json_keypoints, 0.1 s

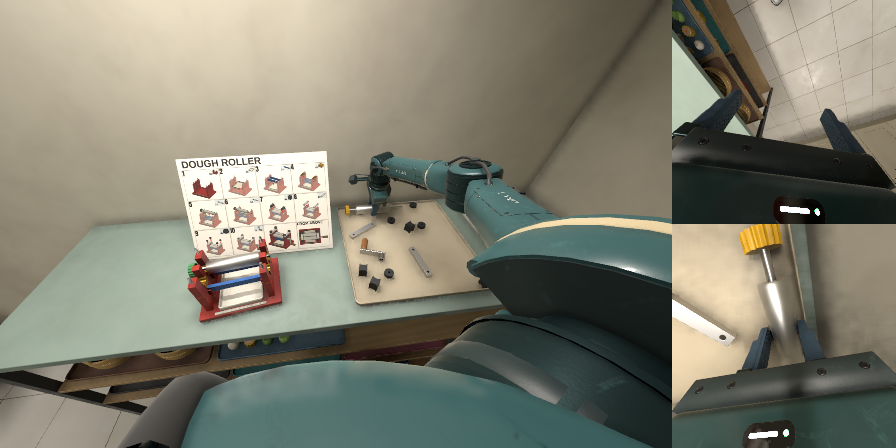R 590 -498 28, 19 -9 -98, 88 -42 21, 38. L 275 419 253, 0 0 -100, -50 87 0, 110. Base. Head -31 43. Camera 100 -43 561, 62 -38 -69, -52 -86 0
{"right": {"points": [567.0, -486.6, 145.5, 564.3, -485.5, 22.1, 615.2, -509.7, 34.3]}, "left": {"points": [274.2, 419.6, 372.9, 242.1, 475.6, 252.7, 307.2, 363.1, 253.1]}, "base": [0.0, 0.0, 0.000], "head": [-0.542, 0.755]}

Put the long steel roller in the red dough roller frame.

{"right": {"points": [567.4, -486.5, 145.8, 581.3, -493.4, 26.4, 598.9, -501.8, 30.6]}, "left": {"points": [274.0, 419.5, 372.9, 241.9, 475.5, 252.7, 307.0, 363.0, 253.2]}, "base": [0.0, 0.1, 0.000]}
